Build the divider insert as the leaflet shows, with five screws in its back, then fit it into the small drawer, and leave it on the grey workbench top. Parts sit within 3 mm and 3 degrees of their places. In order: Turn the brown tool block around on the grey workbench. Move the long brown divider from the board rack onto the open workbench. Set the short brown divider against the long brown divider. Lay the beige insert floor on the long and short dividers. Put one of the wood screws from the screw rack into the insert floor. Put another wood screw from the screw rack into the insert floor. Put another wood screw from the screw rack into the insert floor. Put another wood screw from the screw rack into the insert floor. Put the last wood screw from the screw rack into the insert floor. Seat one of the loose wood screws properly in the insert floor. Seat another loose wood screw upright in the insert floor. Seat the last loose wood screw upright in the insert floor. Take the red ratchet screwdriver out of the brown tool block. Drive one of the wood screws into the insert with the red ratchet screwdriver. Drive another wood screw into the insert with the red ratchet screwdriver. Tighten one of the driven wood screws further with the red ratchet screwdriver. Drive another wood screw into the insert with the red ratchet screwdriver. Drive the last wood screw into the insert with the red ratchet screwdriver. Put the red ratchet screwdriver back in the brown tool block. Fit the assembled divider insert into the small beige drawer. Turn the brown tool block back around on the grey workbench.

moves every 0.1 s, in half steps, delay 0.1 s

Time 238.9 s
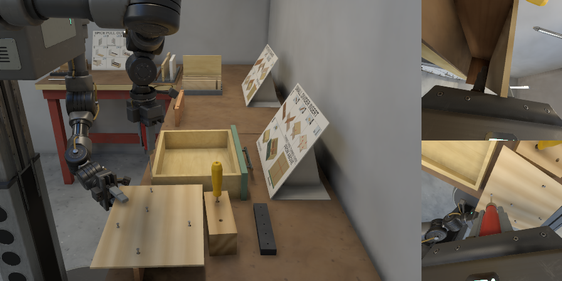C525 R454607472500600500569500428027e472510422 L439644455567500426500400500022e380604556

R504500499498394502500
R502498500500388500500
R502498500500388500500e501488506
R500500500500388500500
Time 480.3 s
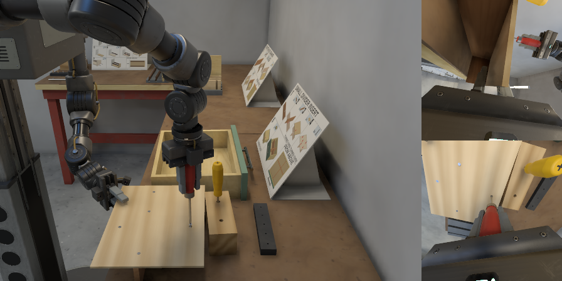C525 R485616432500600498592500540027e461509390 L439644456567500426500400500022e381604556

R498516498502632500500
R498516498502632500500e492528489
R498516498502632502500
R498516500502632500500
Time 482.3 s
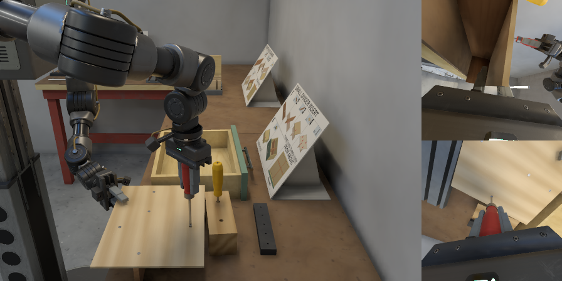C525 R485616432501600499440501580027e457524385 L439644456567500426500400500022e381604556

R501518496502624502500e496516499
R500518498502584500500e496518499
R500518498502536500500
hold
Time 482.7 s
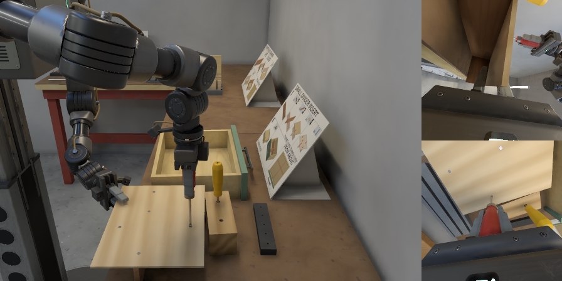C525 R485616432501600499513501599027e457525385 L439644456567500426500400500022e381604556

hold
hold
R500516500500452502500
R500514500500402502500
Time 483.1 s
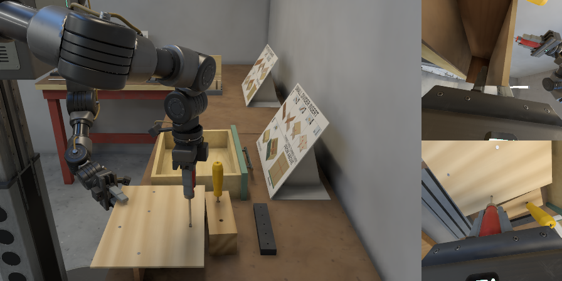C525 R485616432501600499516501599027e457525385 L439644456567500426500400500022e381604556

R500514500500372500500e505488503
R498514500500368500500e505486503
R498514500500368500500e505484503
R498514500500368500500
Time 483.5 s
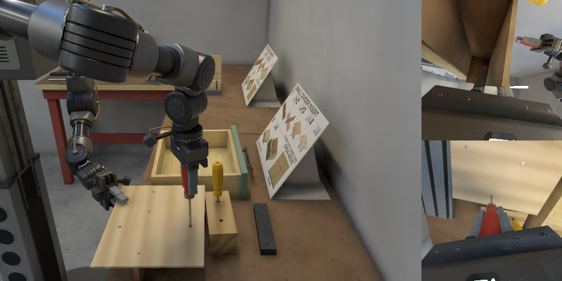C525 R485616432501600500445501584027e457522385 L439644456567500426500400500022e381604556

R498514500500366502500
R498516500500368502500
R498516498500368500500e507486509
R498516498500368500500
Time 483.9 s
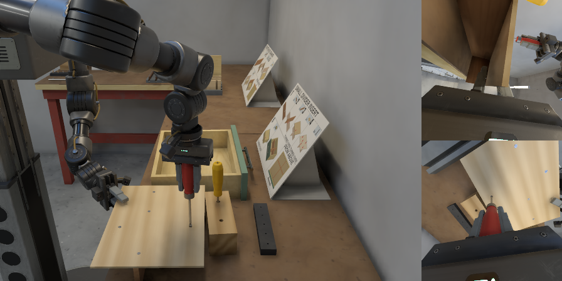C525 R485616432501600500400501509027e458518386 L439644456567500426500400500022e381604556

R498516498500366500500
R500516498500368502500
R500516498500368502500e508488511
R500516498500366502500e508484513 Le494500499
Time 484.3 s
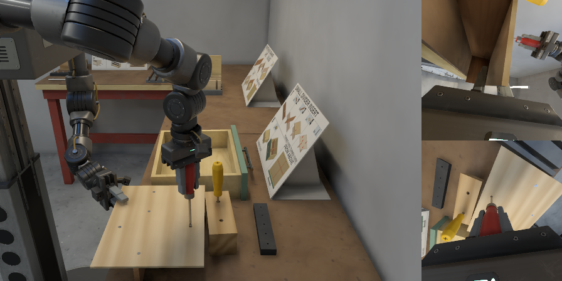C525 R485616432501600500430500429027e460514387 L439644456567500426500400500022e381604556

R498516498502366500500e505494507
R498516498502366502500e500504502
R497516496502368502500e500506500
R497516496500366502500e500508502
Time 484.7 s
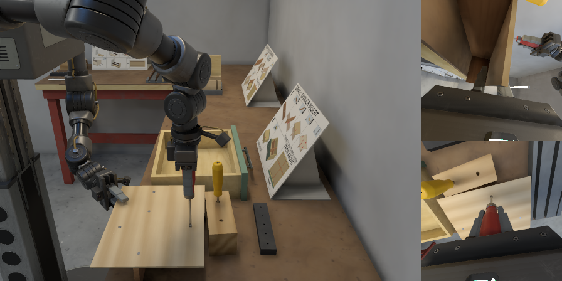C525 R485616432500600500512500401027e461511389 L439644456567500426500400500022e381604556

R498516498500366502500e501504504
R500514498500366502500e500512502
R500514498500368502500e500512500
R500514498500368502500e500512500
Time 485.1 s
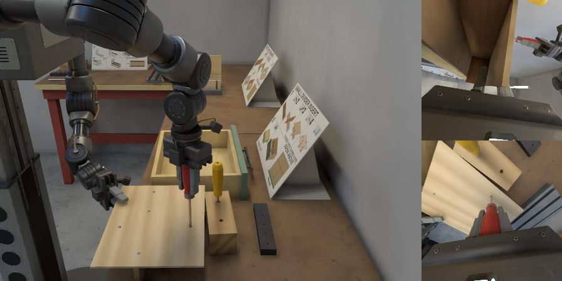C525 R485616432500600499585499448027e461510389 L439644456567500426500400500022e381604556

R500516500500366502500e501510504
R500518500500368502500
R500518500500368502500
R500518500500384502500
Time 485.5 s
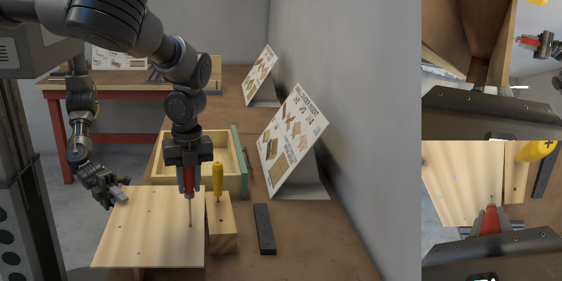C525 R485616432501600499594500533027e461510390 L439644456567500426500400500022e381603556

R500518500500464502500
R498520498501558504500
R498520498502616502500
R495520497502630502500
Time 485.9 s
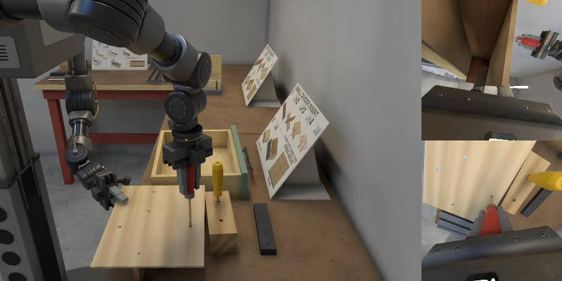C525 R485616432501600498581501558027e462509391 L439644456567500426500400500022e381603556

R495520497502632500500e492534489
R496520499502632502500e492528489
R496520499502632502500
R496520501502632502500
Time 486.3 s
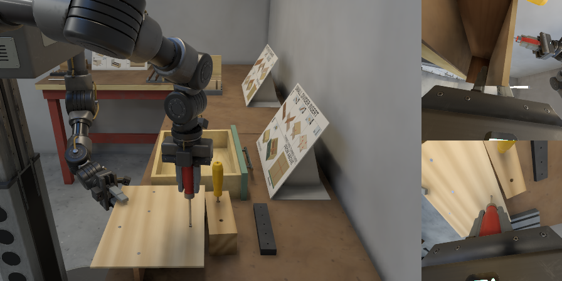C525 R485616432500600499597499474027e460514388 L439644456567500426500400500022e381604556

R498518500502632502500
R498518500502632502500
R498518500502632502500e493522493
R498518500502632500500e495518497
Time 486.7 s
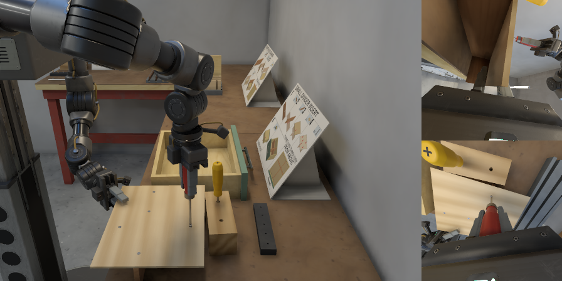C525 R485616432500600500540500408027e458518386 L439644456567500426500400500022e381604556

R500518500502634500500e493524495
R500518502502632502500e494530497
R500518500502632502500e494530497
R500518500502630500500e491532495
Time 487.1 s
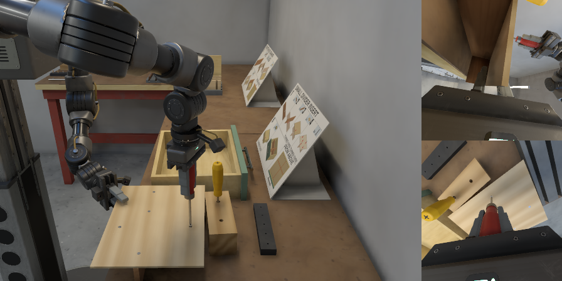C525 R485616432500600500453500412027e457521385 L439644456567500426500400500022e381604556

R500518500502632500500e491530495
R502518500502634500500e494524497
R502520500502634502500e501512504
R502520500502634500500e498512500
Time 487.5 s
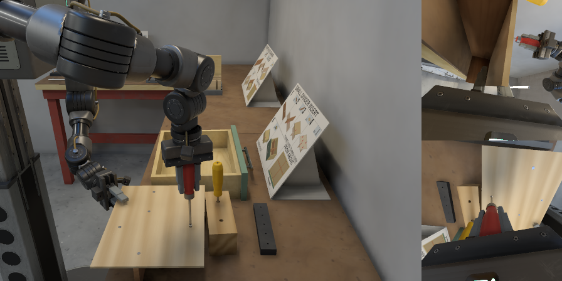C525 R485616432501600500402501480027e456524384 L439644456567500426500400500022e381604556

R502520498502634500500e498510500
R503520495502634500500e498506498
R503520495502634502500e498512500
R501520496502634500500e500506502
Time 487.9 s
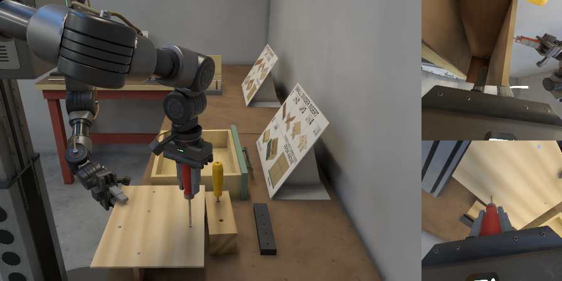C525 R485617432501600500423501564027e457524385 L439644456567500426500400500022e381604556

R499520496500632500500e500506502
R499520494500614500500
R499518496500532500500
R500516498500442502500
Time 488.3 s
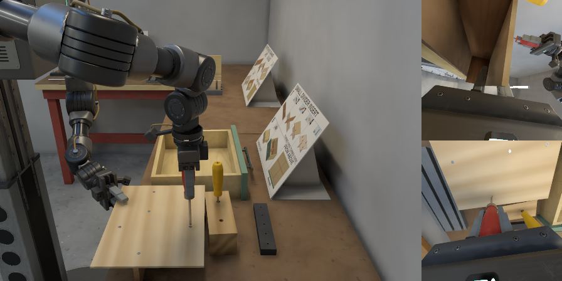C525 R485617432501600499499501600027e457524385 L439644456567500426500400500022e381604556

R498516498500386502500
R498516500500372500500e505486503
R498516500500368500500
R498516500500366502500
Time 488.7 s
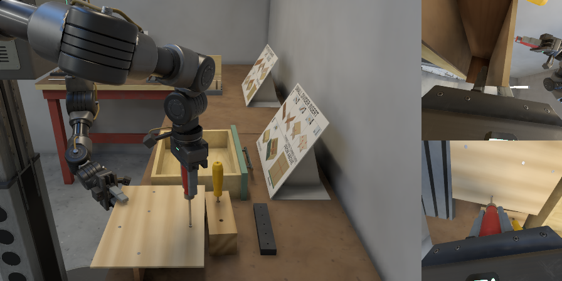C525 R485617432501600500446501584027e457522385 L439644456567500426500400500022e381604556

R498516500500368502500
R498516500500368500500
R498516500500368500500
R498516498500366500500
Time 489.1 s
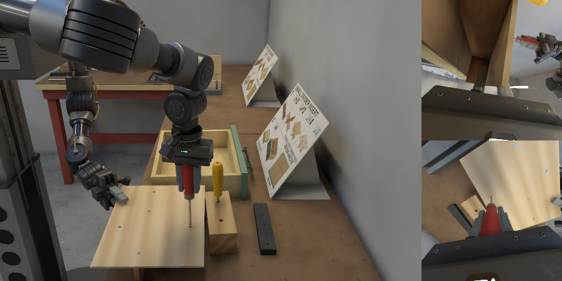C525 R485617432501600500401501510027e458519386 L439644456567500426500400500022e381604556

R498516498500368502500
R498516498500366502500e508488511
R498516498500368502500e508484511
R499516496500368502500e505480509
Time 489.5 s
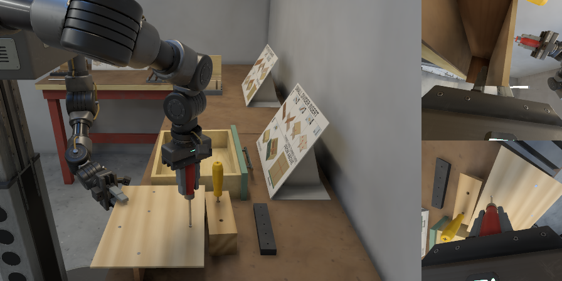C525 R485617432501600500430500428027e459515387 L439644456567500426500400500022e381604556

R499514496502368502500e508484511
R499514496500368502500e503498506
R499516496500368502500e503504506
R500516498500368500500e500508502
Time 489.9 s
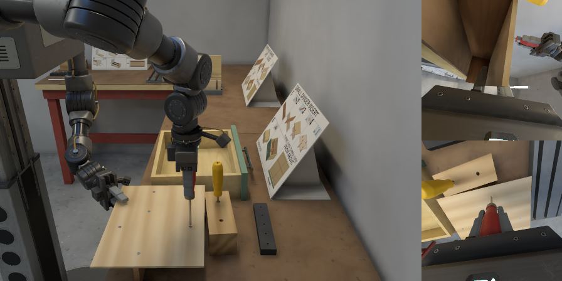C525 R485617432500600500513500401027e461511389 L439644456567500426500400500022e381604556

R500516498500368500500e500510502
R502516498500366502500e503510506
R502516498500366502500e500510502
R502518498500368502500e500510502
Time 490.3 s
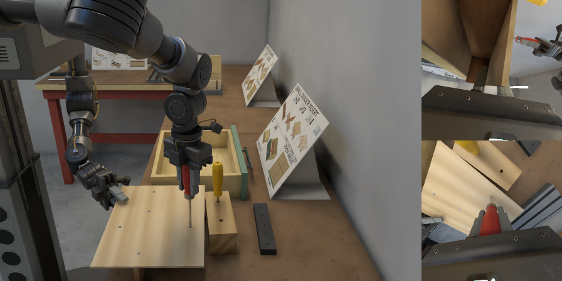C525 R485617432500600499585500448027e461511389 L439644456567500426500400500022e381604556

R502520498500370502500e498514500
R502522498500368502500e501510504
R500522498500368502500
R500522498500376500500
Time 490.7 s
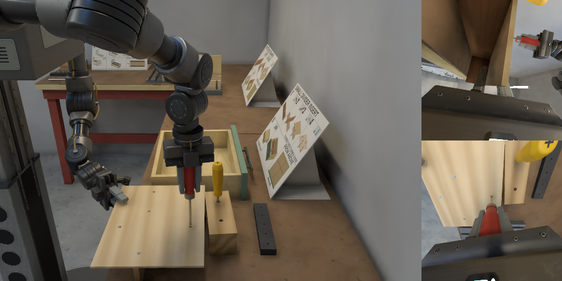C525 R485617432500600499594500534027e461511390 L439644456567500426500400500022e381605557

R500522498500416502500
R501522496500462502500
hold
R499522496
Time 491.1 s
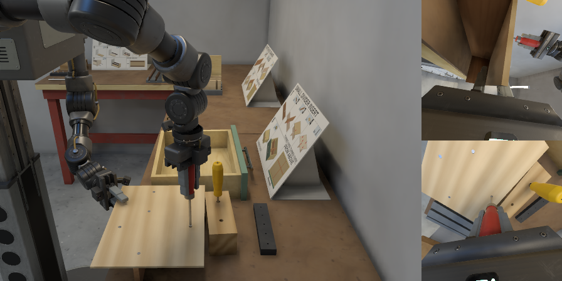C525 R485617432500600499560501580027e462509391 L439644456567500426500400500022e381605556

hold
R499522496500526500500
R497520496502574500500
R497520496502612500500
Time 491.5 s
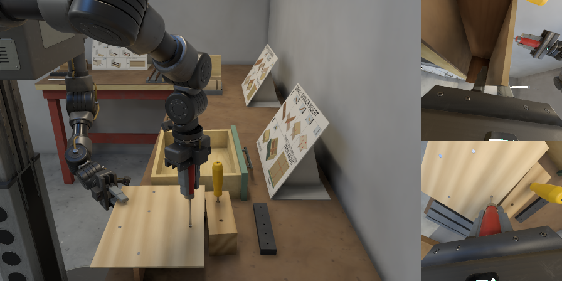C525 R485617432501600499564501577027e462509391 L439644456567500426500400500022e381605556

R495520497502628500500
R496520499502630502500
R496520499502632502500
R496520499502632502500e493532493
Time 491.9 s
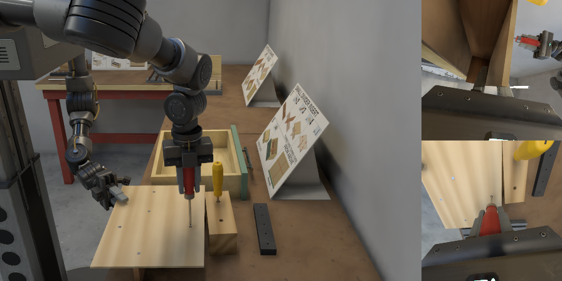C525 R485617432501600499600499507027e460514388 L439644456567500426500400500022e381605556

R496520499502632502500e493530493
R496520501502630502500e493530493
R496520501502634502500e493536495
R496520501502634502500e493530495
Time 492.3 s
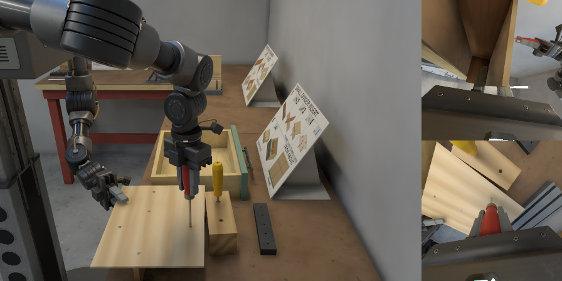C525 R485617432500600499569499427027e459518386 L439644456567500426500400500022e381604556

R496520501502634502500e491532493
R498520500502632502500e491530493
R498520500502634502500
R498520500502632502500
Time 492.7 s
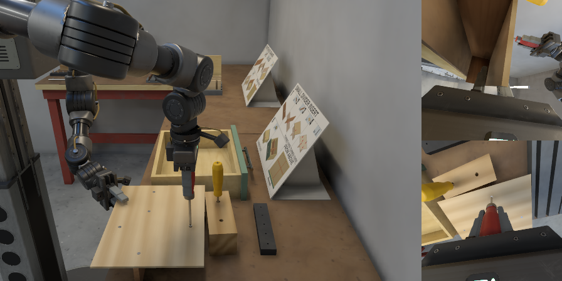C525 R484617432501600500485500401027e457521385 L439644456567500426500400500022e381604556

R498518500502630502500
R500520500502632502500e498516502
R500520500502634502500e500506502
R500520500502632502500e498516502
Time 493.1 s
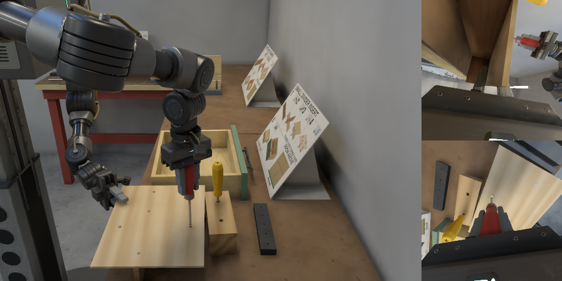C525 R485617432501600500409501459027e457524385 L439644456567500426500400500022e381604556

R500520498502634502500e498512500
R502520498502634502500e498510500
R500520498502632502500e501510504
R500520498502632502500e500506502
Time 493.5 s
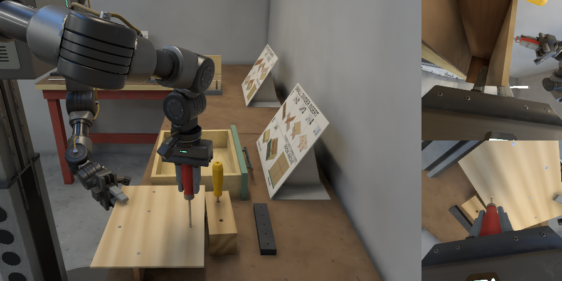C525 R485617432501600500407501536027e457525385 L439644456567500426500400500022e381604556

R499520496502632502500e498512500
R499522496502630502500e494522497
R499522496502632502500e491526495
R497520496502580502500e498504498
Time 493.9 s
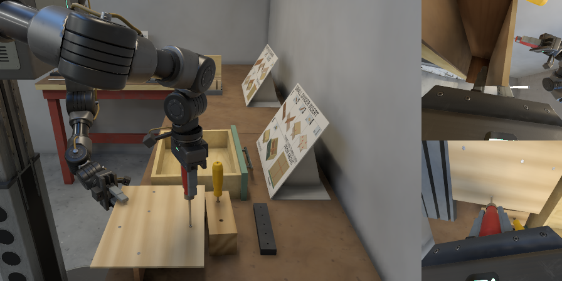C525 R485617432501600499469501595027e457525385 L439644456567500426500400500022e381604556

R498518498502486502500e505488503
R498516498500408502500e507482505
R498516500500374502500e507486507
R498516500500368502500e507486507
